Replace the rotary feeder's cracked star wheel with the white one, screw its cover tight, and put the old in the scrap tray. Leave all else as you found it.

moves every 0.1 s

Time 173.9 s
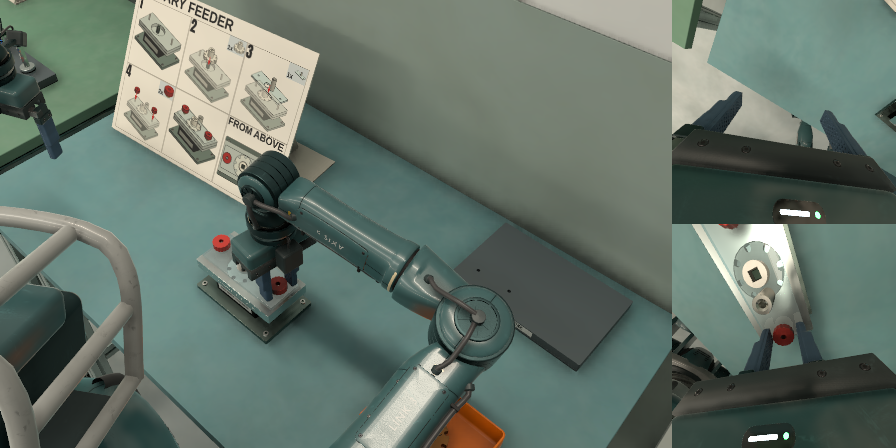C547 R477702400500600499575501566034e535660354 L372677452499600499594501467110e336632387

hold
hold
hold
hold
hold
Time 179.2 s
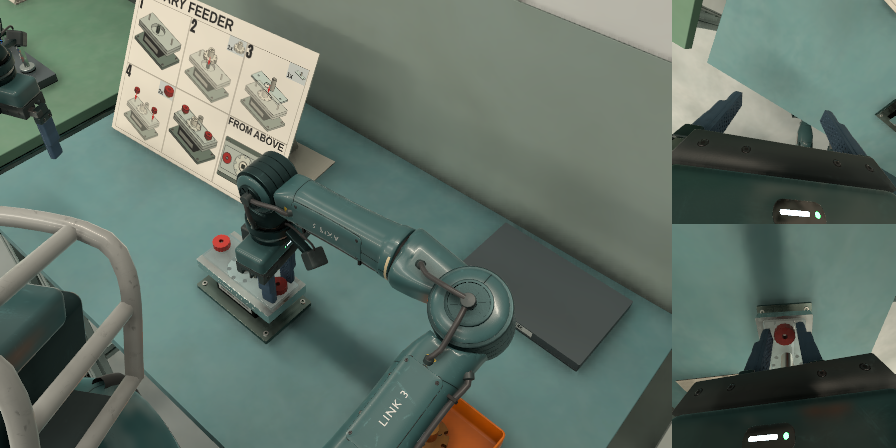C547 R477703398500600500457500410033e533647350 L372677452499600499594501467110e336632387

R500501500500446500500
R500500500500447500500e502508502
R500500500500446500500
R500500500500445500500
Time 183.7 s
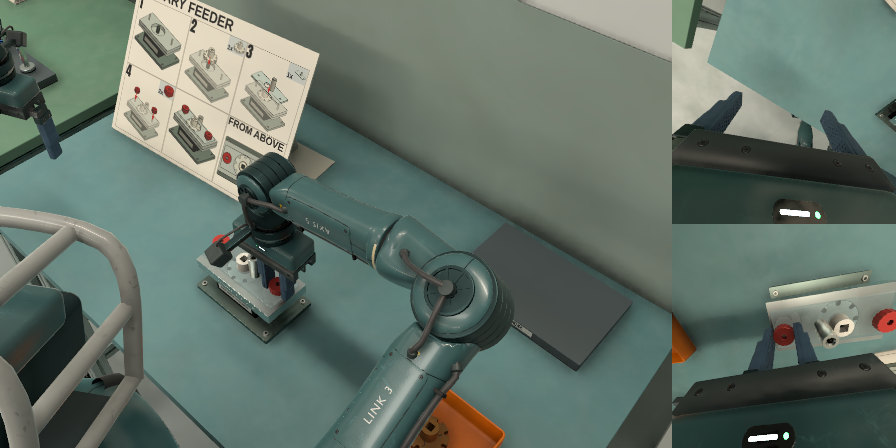C547 R475703399500600500426500567027e529635346 L372677452499600499594501467110e336632387

R501500501500555500500
R501500501500554500500e490484494
R500500501500554500500
R500500501500550500514
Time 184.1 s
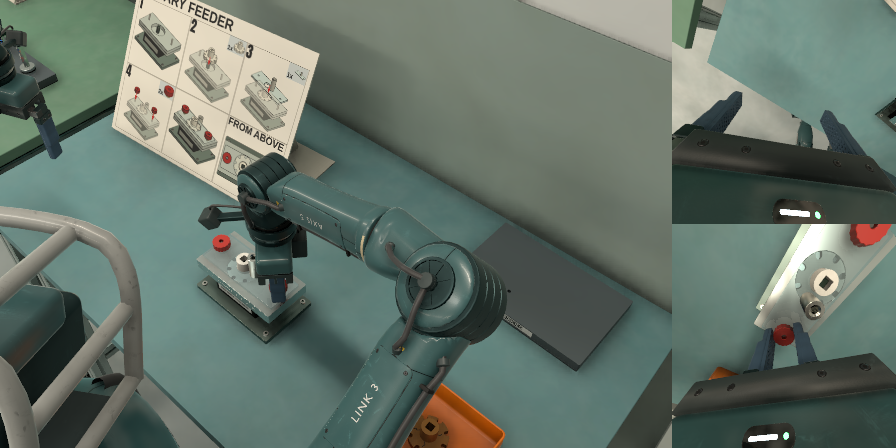C547 R475703400500600500488500599027e525629344 L372677452499600499594501467110e336632387

R501500501500531500507
R501500500500511500500
hold
R500500500500496500500
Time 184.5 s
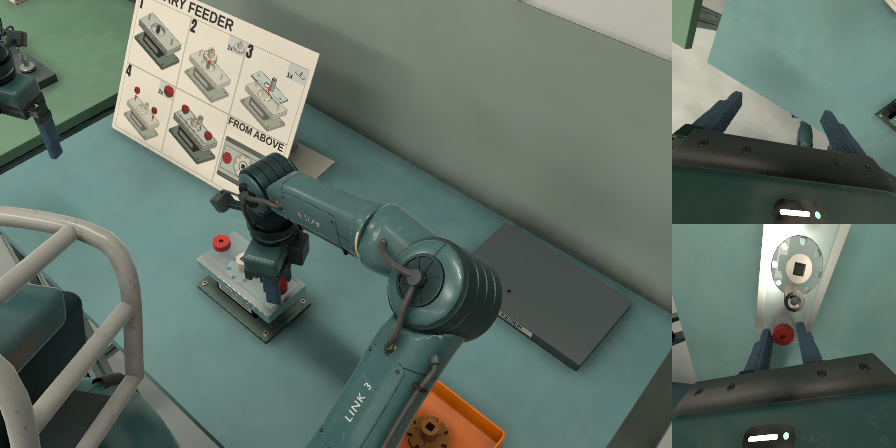C547 R476703400500600500527500596034e523627343 L372677452499600499594501467110e336632387

R499500500500477500500
R499500500500457500500
R500500500500447500500
R501500500500446500500
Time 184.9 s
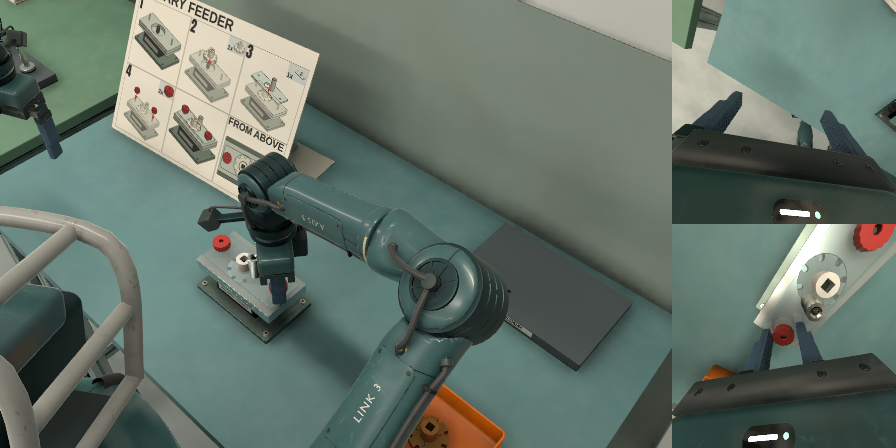C547 R475703400500600500474500596034e526631345 L372677452499600499594501467110e336632387

R501500500500446500500
R500500500500446500500e506511504
R500500500501446500500
R499500500501447500500
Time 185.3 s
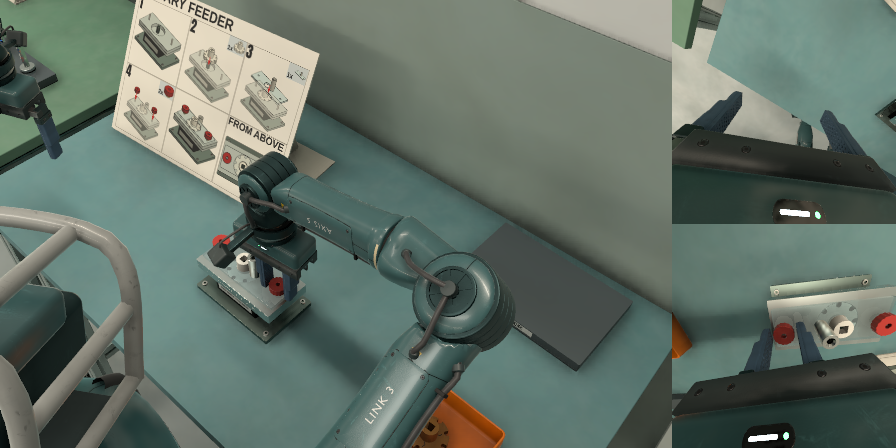C547 R475703399500600500411500546034e530637347 L372677452499600499594501467110e336632387

R500501500500447500500
R500501500500446500500
R500500500500446500500e504510503
R500500500500446500500
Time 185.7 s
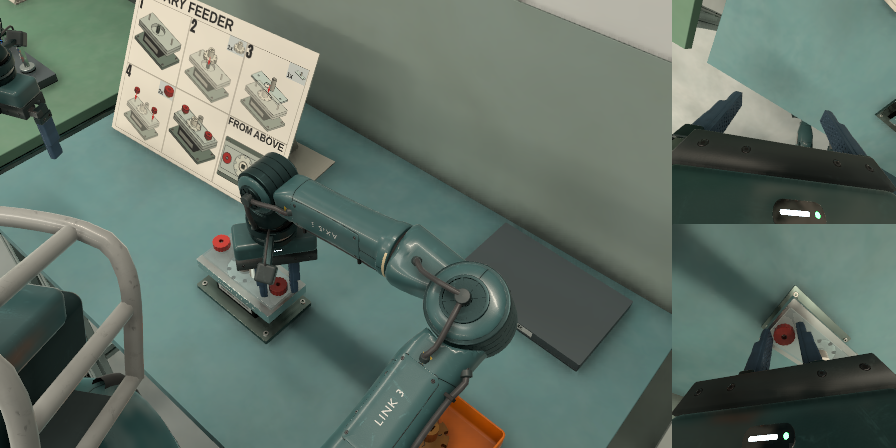C547 R476703398500600500402500478034e532643349 L372677452499600499594501467110e336632387

R500500500500446500500
R500500500500447500500
R500500500500446500500
R500500500500446500500e502508503
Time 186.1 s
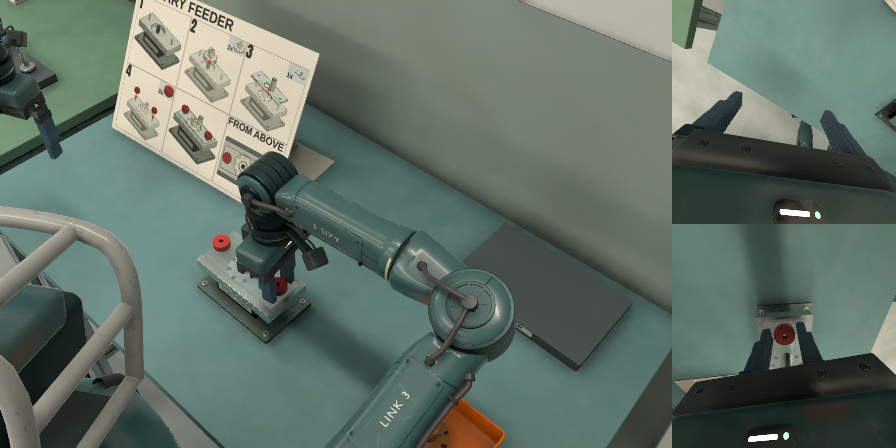C547 R477703398500600500458500409034e534648351 L372677452499600499594501467110e336632387

R500500500500446500500
R500500500500446500500
R500501500500446500500
R500501500500446500500e501507502
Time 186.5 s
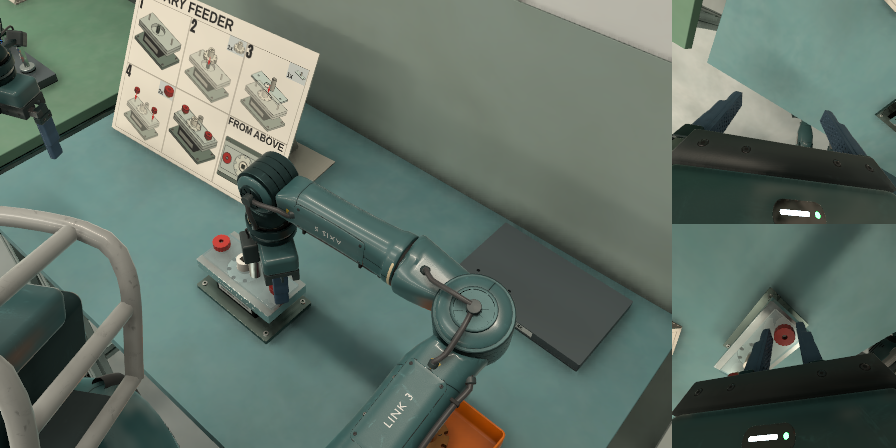C547 R478703399500600500537500407034e535652352 L372677452499600499594501467110e336632387

R500500500500446500500
R500500500500447500500
R500500500500446500500
R500500500500446500500
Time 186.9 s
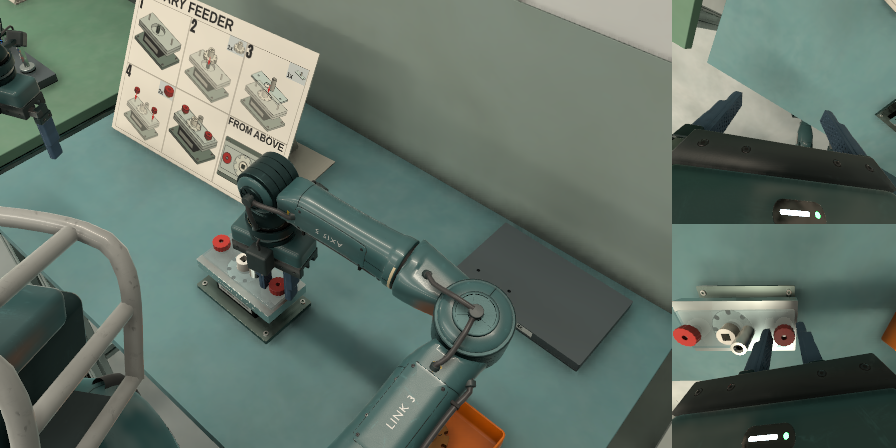C547 R478703400500600500589500454034e535656353 L372677452499600499594501467110e336632387

R500500500500446500500e500505502
R500500500500447500500
R500500500500447500500
R500500500500450500500
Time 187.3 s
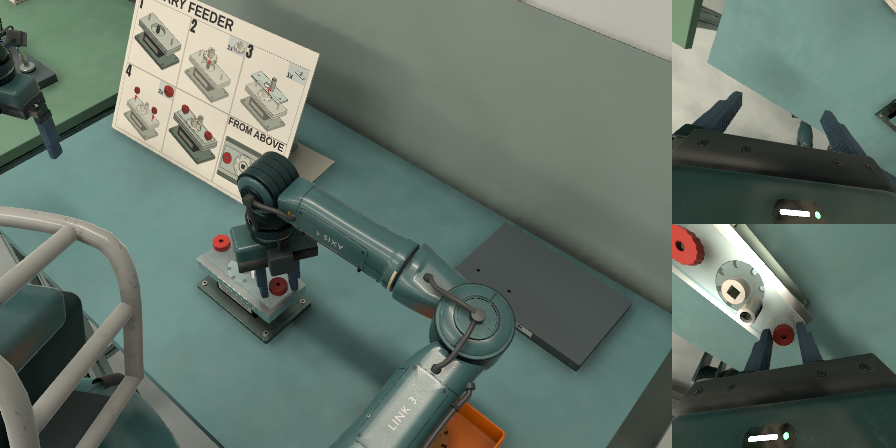C547 R477703400500600500591501541034e535659354 L372677452499600499594501467110e336632387

R500500500500468500500
R499500500500489500500
hold
R500500500500500500484
